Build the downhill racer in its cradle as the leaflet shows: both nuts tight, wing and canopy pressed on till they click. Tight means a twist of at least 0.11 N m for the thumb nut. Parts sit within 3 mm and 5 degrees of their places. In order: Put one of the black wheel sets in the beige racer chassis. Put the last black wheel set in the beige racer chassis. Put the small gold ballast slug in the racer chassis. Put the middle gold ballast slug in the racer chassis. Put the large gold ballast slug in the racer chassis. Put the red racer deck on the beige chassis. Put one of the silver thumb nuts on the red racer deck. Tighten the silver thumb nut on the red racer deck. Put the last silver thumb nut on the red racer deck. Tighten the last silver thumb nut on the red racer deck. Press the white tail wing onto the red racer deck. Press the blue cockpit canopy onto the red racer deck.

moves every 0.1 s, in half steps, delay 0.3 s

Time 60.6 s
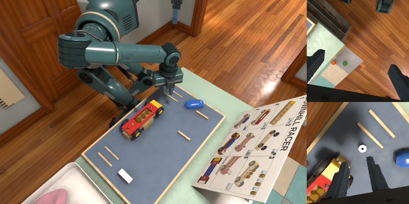C554 R516672383499600500595501530031e451589358 L527626463500600500520500598110e538597533

R500510500
hold
hold
R500512500
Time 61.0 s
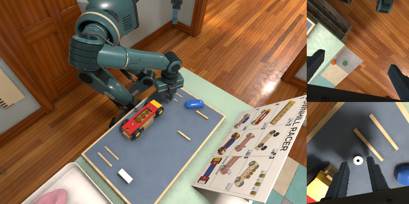C554 R516679384500600500594500533031e455590358 L527626463500600500520500598110e538597533

R500522500
R500526500
R500522500
R500514500
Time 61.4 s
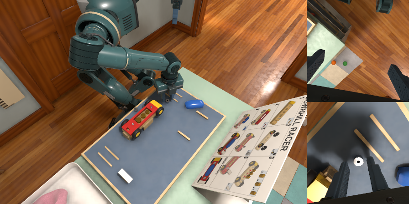C554 R516682384500600500594500533031e456591357 L527626463500600500520500598110e538597533

hold
hold
R500500500500498500481
hold
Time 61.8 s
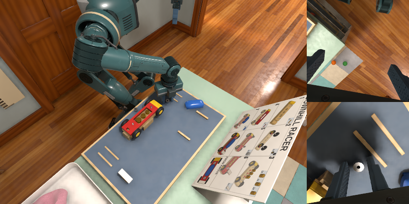C554 R516685384500600500594500533031e457592357 L527626463500600500520500598110e538597533

R502500501500500500500
hold
hold
hold
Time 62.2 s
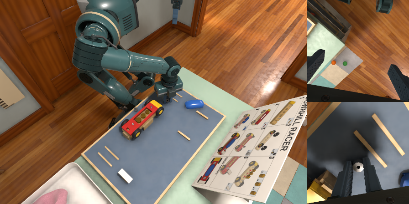C554 R516685384500600500594500533016e457592357 L527626463500600500520500598110e538597533

R500474500500500500495
R498446499
R497422497500494500500
R492416492500484500500
R479438480500462500500
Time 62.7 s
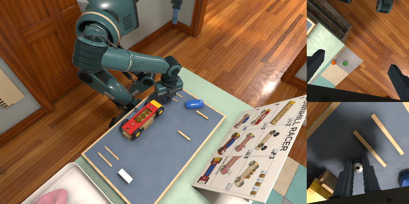C554 R517681384500600500594500533016e454590357 L528626463500600500520500598110e538597533

R466468466499442502500
R456490457499426502500
R450498453499418502500
R455502459499428502500
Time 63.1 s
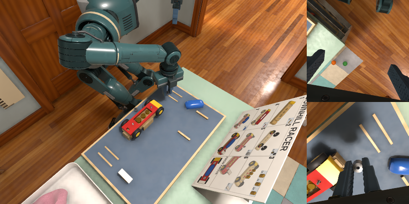C554 R513666381501600501586499551016e443593355 L527626463500600500520500598110e538597533

R465502468498442501500e460570487
R470502473498450501500e466512503
R473504476499456502500e468468512
R477508479500464500500
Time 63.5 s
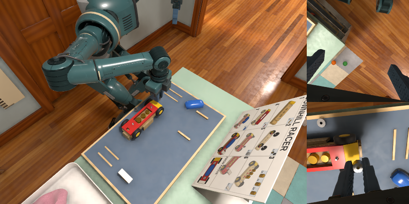C554 R504665372500600501548499588016e431610351 L527626463500600500520500598110e538597533

R485512486500474500500
R493512494
R498508499
hold
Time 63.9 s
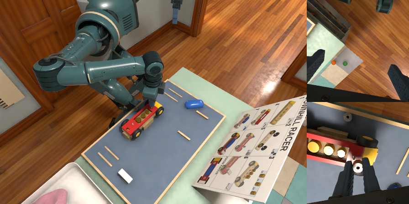C554 R499666368500600501519499598016e425605353 L527626463500600500520500598110e538597533

hold
hold
R498500499
R498502499
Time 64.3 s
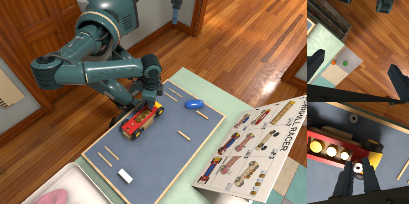C554 R498668367499600500516500599016e425605353 L527626463500600500520500598110e538597533

R498504499
R498506499
R500506500
R500506500
R499510502
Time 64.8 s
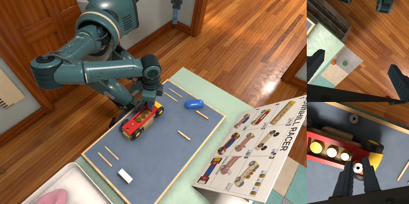C554 R498669367499600500517500599016e425604353 L527626463500600500520500598110e538597533

R499512502
hold
R500506500500508500500
R500506500500544500500
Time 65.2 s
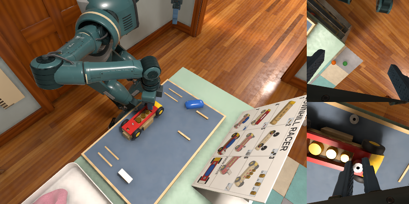C554 R498670367499600500516500599016e425605353 L527626463500600500520500598110e538597533

R499508502500584500500
R501506502500606500500
R502506501502610501500
R502506501502610501500
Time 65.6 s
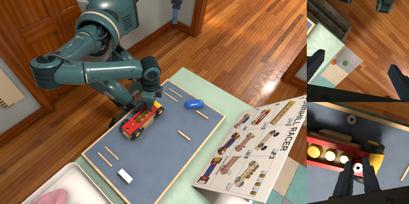C554 R498670367500600500537500593016e425604353 L527626463500600500520500598110e538597533

R502506501500610500500
R502506501500610500500e507480506
R502506501500610500500
R502506501500610500500
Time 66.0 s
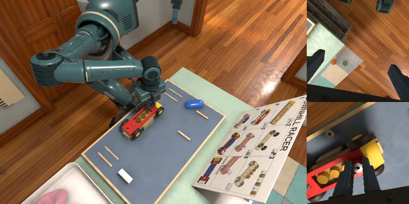C554 R498670368500600500593500537016e426601354 L527626463500600500520500598110e538597533

R502506499501610498500
R502506499501610498500
R501506498500610500500e508472510
R501506498502610501500
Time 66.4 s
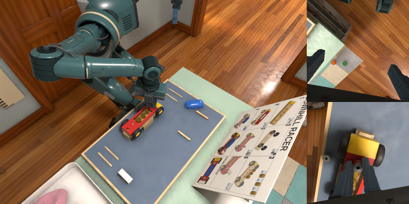C554 R498670368500600500591500459016e427597355 L527626463500600500520500598110e538597533

R501506498500610500500
R501506498500610500500
R501506498500610500500
R499506498500610500500e516462519
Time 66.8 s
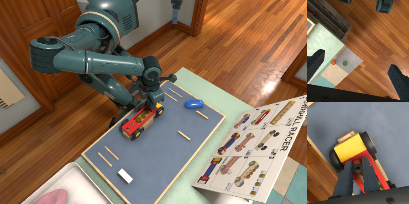C554 R499670368500600500534500406016e428591358 L527626463500600500520500598110e538597533

R499506498500610500500
R498506499500610500500
R498506499500610500500
R498506499500610500500
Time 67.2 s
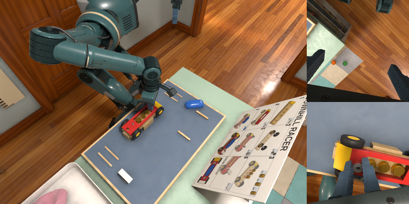C554 R499670367501600500455500410016e431583361 L527626463500600500520500598110e538597533

R498506499500610500500
R498506499502610501500e521470522
R498506499502610501500e513484514
R498506499500612500500e505496503
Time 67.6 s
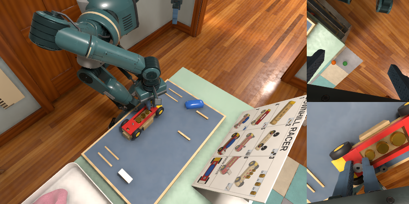C554 R499670367500600499405500470016e435575366 L527626463500600500520500598110e538597533

R498506501500612500500e499504498
R498506501502610501500
R498506501502602501500e520478520
R498506501499566502500
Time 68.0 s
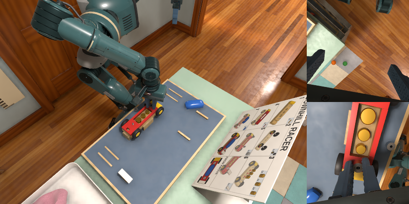C554 R498670367500600499408500540016e436573368 L527626463500600500520500598110e538597533

hold
hold
R500504500502502501500
hold
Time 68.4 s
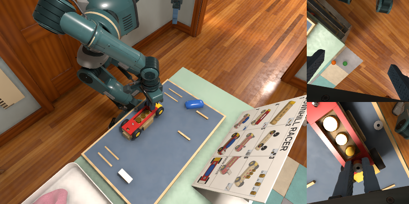C554 R498670367500600499453501588016e438570371 L527626463500600500520500598110e538597533

hold
R500506500500500500514
R500506500500500500508
R500502500
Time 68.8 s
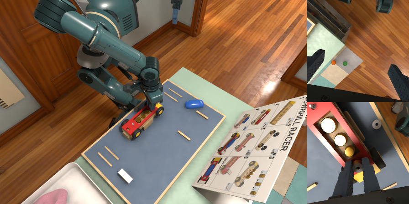C554 R498670367500600500455500589016e438570371 L527626463500600500520500598110e538597533

hold
hold
hold
R500500500500500500504
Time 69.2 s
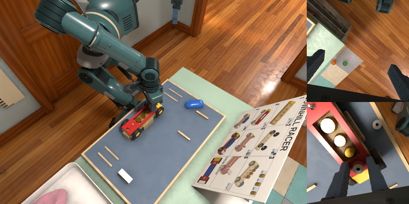C554 R498671367500600500455500589030e439570371 L527626463500600500520500598110e538597533

hold
R500500500500492500500
R500500500500454500500
R500500500500412500500
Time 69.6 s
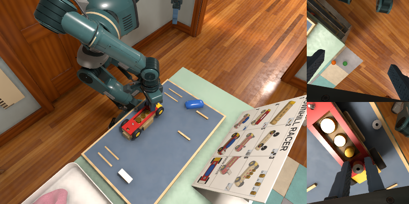C554 R498671367500600500455500589024e439570371 L527626463500600500520500598110e538597533

R500500500500392500500
R500500500500388500500
R500500500500388500500
R500500500500388500500
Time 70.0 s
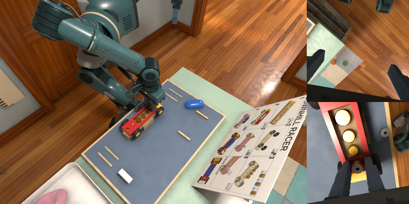C554 R498671367500600500415500553024e434575367 L527626463500600500520500598110e538597533

R500500500500388500500
R500500500500388500500
R500500500500388500500
R502500501498388499500
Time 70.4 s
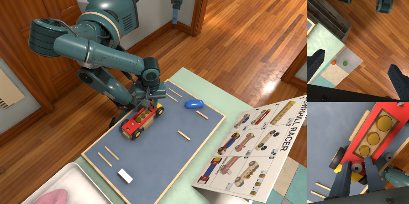C554 R498671367500600500404500473024e430584361 L527626463500600500520500598110e538597533

R502500501498388499500
R500500500500388500500
R498502499502388501500
R498502499500386500500
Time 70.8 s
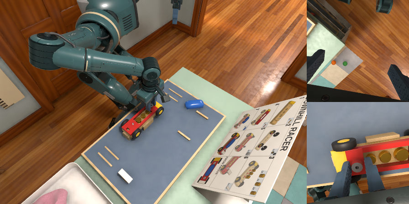C554 R498671367501600499455500411024e427592357 L527626463500600500520500598110e538597533

R500500500500388500500
R500500500500388500500
R500500500500388500500
R500500500500388500500
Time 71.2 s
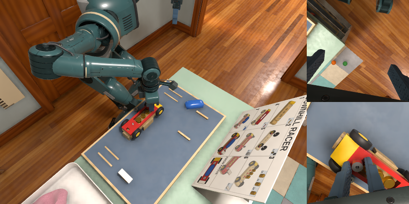C554 R498671367501600500537500407024e426598355 L527626463500600500520500598110e538597533

R500500500500388500500
R502498501500388500500
R500500500500386500500
R500500500500386500500
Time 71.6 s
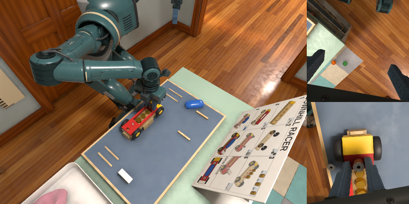C554 R498671367501600501593500464024e425603354 L527626463500600500520500598110e538597533

R500500500500388500500
R500500500500388500500
R501500498500388500500
R501500498500396500500
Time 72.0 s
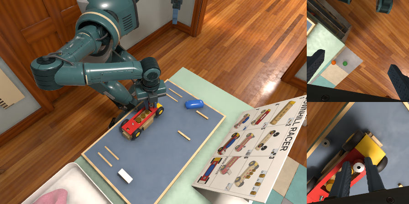C554 R498671367500600501589500546024e425606353 L527626463500600500520500598110e538597533

R500500500500434500500
hold
R500500500500496500500
R500500500500500500487
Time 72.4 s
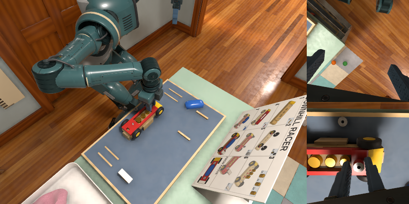C554 R498671367500600501539499592024e425608352 L527626463500600500520500598110e538597533

hold
hold
hold
R500500500500508500500
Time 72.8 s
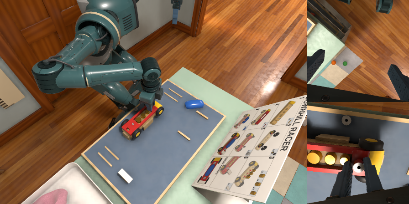C554 R498671367500600501537499593017e425608352 L527626463500600500520500598110e538597533

R500500500500546500494
R500500500500588500500
R500500500500608500500e501482504
R500500500500612500500
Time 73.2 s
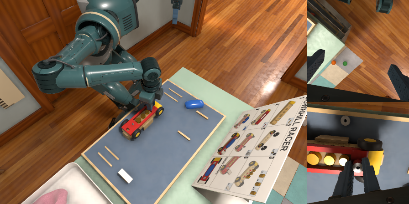C554 R498671367500600501550499587016e425608352 L527626463500600500520500598110e538597533

R501500498500612500500
R501500498500612500500
R501500498499612502500
R500500500500612500500
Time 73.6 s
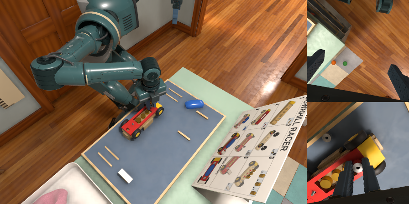C554 R498671367500600501597499523016e425605353 L527626463500600500520500598110e538597533

R500500500500614500500
R500500500500614500500
R500500500500612500500
R498500501500612500500e504472509
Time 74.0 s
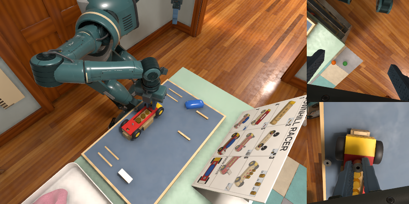C554 R498671367501600500588500452016e425603354 L527626463500600500520500598110e538597533

R499500502500612500500
R499500502500612500500
R500500500500612500500
R500500500500612500500
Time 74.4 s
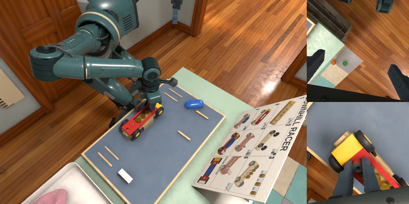C554 R498671367501600500513500401016e426596355 L527626463500600500520500598110e538597533

R500500500500614500500
R500500500500614500500e512464516
R500500500500612500500
R499500502500612500500
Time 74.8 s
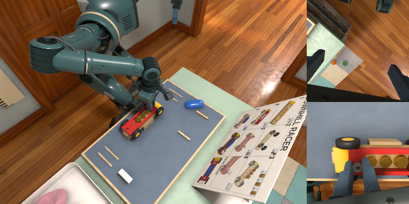C554 R498671367500600499435500424016e428591358 L527626463500600500520500598110e538597533

R501500502500612500500
R501500502500612500500
R499500502500612500500
R500500500500612500500
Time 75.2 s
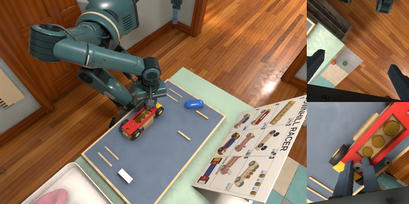C554 R498671367500600499400500497016e431583361 L527626463500600500520500598110e538597533

R500500500500612500500
R500500500500604500500
R500500500500566500500
R500500500500524500500
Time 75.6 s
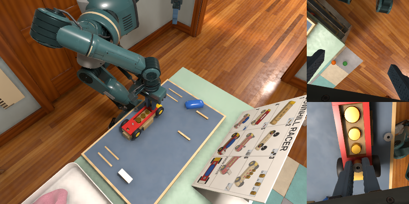C554 R498671367499600500424500565016e434577365 L527626463500600500520500598110e538597533

R500500500500504500500
hold
R500500500500500500515
R500500500500500500509
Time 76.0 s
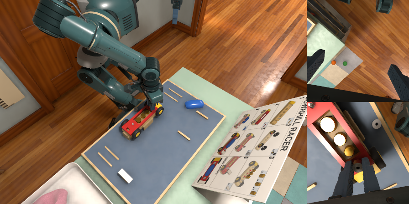C554 R498671367499600500455500589016e437572369 L527626463500600500520500598110e538597533

hold
hold
R500500500500492500500
R500500500500454500500
R500498500500412500500
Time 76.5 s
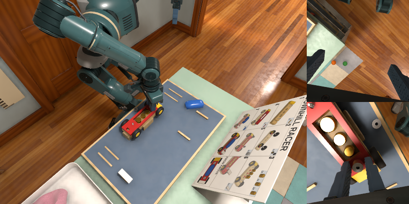C554 R498671367499600500455500589025e437572369 L527626463500600500520500598110e538597533

R500500500500392500500
R500500500500388500500
R500500500500388500500
R501500498500388500500
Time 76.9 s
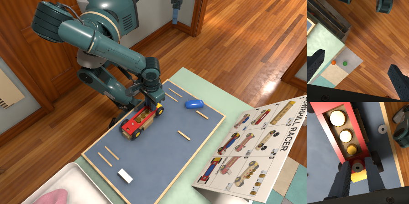C554 R498671367500600500421500562025e434577365 L527626463500600500520500598110e538597533

R501500498500388500500
R500500500500388500500
R500500500500388500500
R500500500500388500500
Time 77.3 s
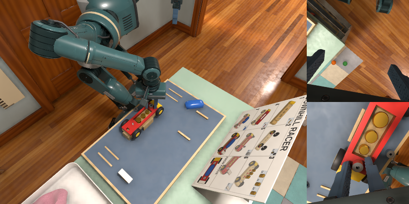C554 R498671367500600500401500483025e430586360 L527626463500600500520500598110e538597533

R500500500500388500500
R498500499500388500500
R498500499500388500500
R500502500500386500500
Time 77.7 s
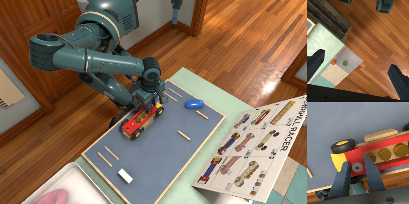C554 R498671367500600500446500416025e427593357 L527626463500600500520500598110e538597533

R502502501500388500500
R502500501500388500500
R500500500500388500500
R500500500500388500500
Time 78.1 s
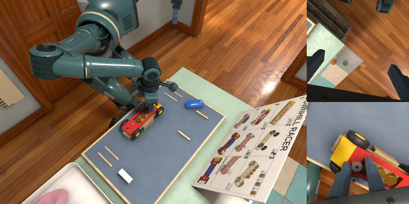C554 R498671367500600500527500404025e426599354 L527626463500600500520500598110e538597533

R499500502500388500500
R499500502500388500500
R500500500500388500500
R498500499500388500500
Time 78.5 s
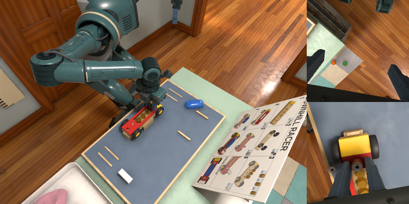C554 R498671367500600500589500455025e425604353 L527626463500600500520500598110e538597533

R498502499500388500500
R500500500500386500500
R501500498500388500500
R501500498500396500500
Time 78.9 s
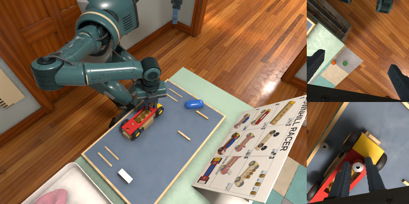C554 R498671367500600501597500526025e425606353 L527626463500600500520500598110e538597533

R500502500500434500500
R500500500500476500500
hold
R500500500500500500486
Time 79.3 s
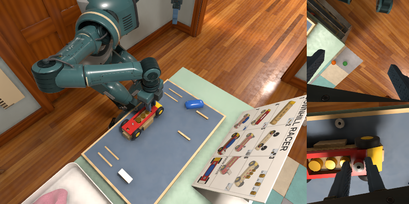C554 R498671367500600501541500591025e425608352 L527626463500600500520500598110e538597533

hold
hold
R500500500
R500500500500508500500
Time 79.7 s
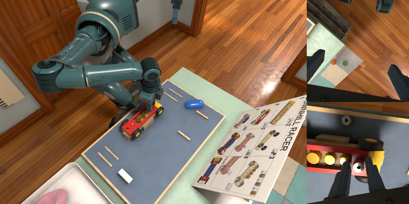C554 R498671367500600501537499593018e425608352 L527626463500600500520500598110e538597533

R500500500500546500494
R500500500500588500500
R500500500500608500500
R500500500499612502500
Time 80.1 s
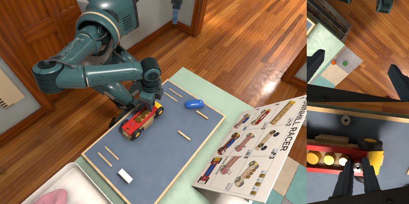C554 R498671367500600501543499590016e425608352 L527626463500600500520500598110e538597533

R500500500500614500500e503482505
R500500500500614500500
R500500500500612500500
R500500500500612500500
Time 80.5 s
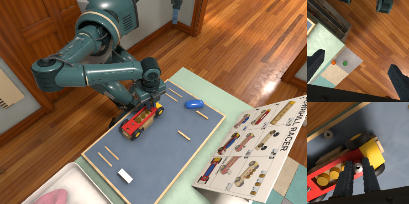C554 R498671367500600501594500533016e425605353 L527626463500600500520500598110e538597533

R500500500500612500500
R500500500500612500500
R500500500500612500500
R500500500500614500500
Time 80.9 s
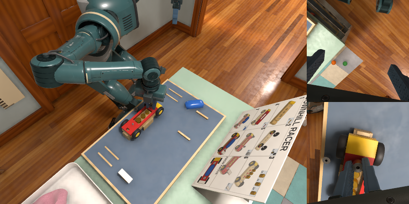C554 R498671367500600500588500452016e425602354 L527626463500600500520500598110e538597533

R500500500500614500500
R500500500500612500500
R500500500500612500500
R499500502500612500500e507468512
